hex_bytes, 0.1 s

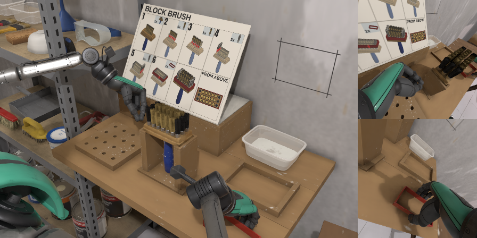R 113 670 592, 0 100 0, 71 0 70, 55, tips 15 12 124, 21 82 125, 4 82 125, -13 82 121, -28 78 109. L -124 551 901, 21 74 -64, -84 -20 -51, 0, tips 16 -44 124, 24 -51 125, 5 -47 123, -10 -43 56, -22 -42 51. Base. Camera 692, -1 53 85, 100 1 0

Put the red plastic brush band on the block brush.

8067F57BD80080080092C8058137FF800800800800800800800800800800800800800800800800800800FFF800800800800800800800800800800800800800800800800800800
